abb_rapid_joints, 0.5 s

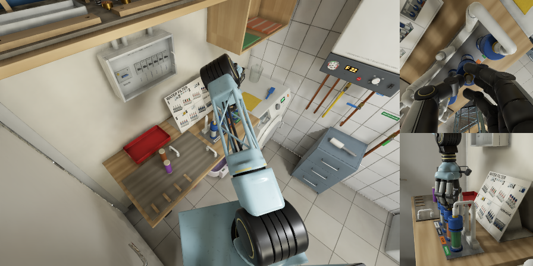R joints -5 69 -37 67 41 56 69, 880 -201 184, 0 -1 -100, -26 -96 1, 17, tips 0 -15 175, 30 3 174, 0 26 179, -30 4 174. Torso joints 780. Camera 15 190 1045, 61 -12 -78, -19 -98 0
MoveAbsJ [-4.8,68.9,-36.5,67.2,41.5,56.3,69.1], vmax, fine, tool0;
g_MoveTo 17.1;
Set_thumb [0.0,-14.7,175.0];
Set_index [30.3,3.0,173.8];
Set_middle [0.0,25.7,178.6];
Set_ring [-30.3,3.5,173.9];
Set_torso [780.3];

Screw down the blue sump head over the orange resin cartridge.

MoveAbsJ [0.2,65.6,-25.8,68.0,29.6,52.6,22.2], vmax, fine, tool0;
g_MoveTo 27.8;
Set_thumb [0.0,-24.2,176.1];
Set_index [30.3,21.0,177.8];
Set_middle [0.0,27.9,178.3];
Set_ring [-30.3,20.8,178.3];
